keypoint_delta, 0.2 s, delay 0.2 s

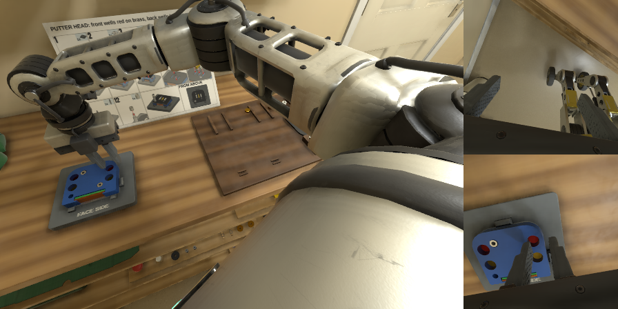R -299 367 279, 0 100 0, 92 0 38, 24. L -434 207 -116, 0 100 0, 77 0 64, 110. Base. Head -44 51. Camera 430, 0 78 63, 100 0 0

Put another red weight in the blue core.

R589495520500499500500499500 L501500501 B500500500 E501500
